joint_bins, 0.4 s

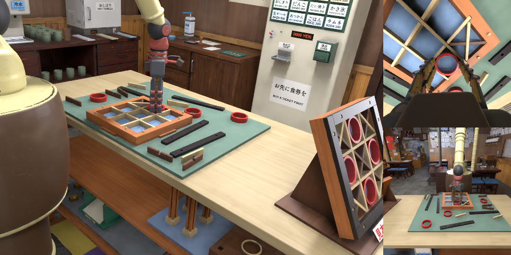R joints 8 16 46 87 0 31 -142, 556 -69 64, -1 0 -100, 71 71 -1, 67. Torso joints 282. Base. Camera -249 -889 507, 71 56 -42, 65 -76 8

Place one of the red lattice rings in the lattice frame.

128 128 128 128 127 127 129 149 128 128 128 128
